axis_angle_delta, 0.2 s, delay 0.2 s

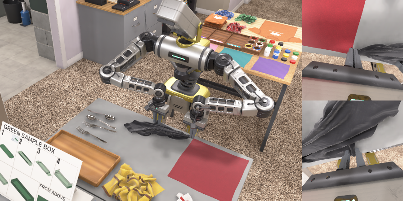R 246 -26 833, 0 0 -100, -5 -100 0, 18. L 286 202 871, 1 -2 -100, -1 -100 2, 2. Base. Camera 1433 566 1952, -71 -38 -59, -50 86 5

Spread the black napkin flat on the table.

right position: 0.0 0.3 -0.2; rotation: -0.78 0.19 0.59 0.1; gripper: 1.0
left position: 0.0 0.0 0.0; gripper: 0.0
base: 0.0 0.0 0.0
